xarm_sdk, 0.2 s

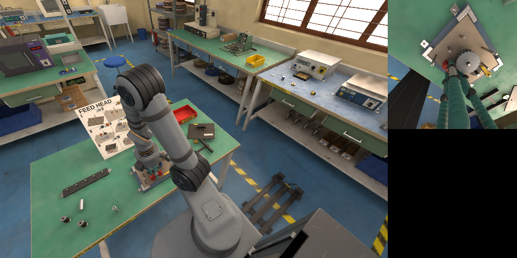R 426 57 42, 0 0 -100, 100 0 0, 23. Base. Camera 5 122 762, 56 -40 -72, -58 -81 0
arm.set_servo_cartesian([426.3, 56.7, 41.6, 179.8, 0.0, 90.1])
arm.set_gripper_position(154)
base.move(0.0, 0.0, 0.0)

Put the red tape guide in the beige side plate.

arm.set_servo_cartesian([426.3, 56.8, 41.6, 179.8, 0.0, 90.0])
arm.set_gripper_position(253)
base.move(0.0, 0.2, 0.0)
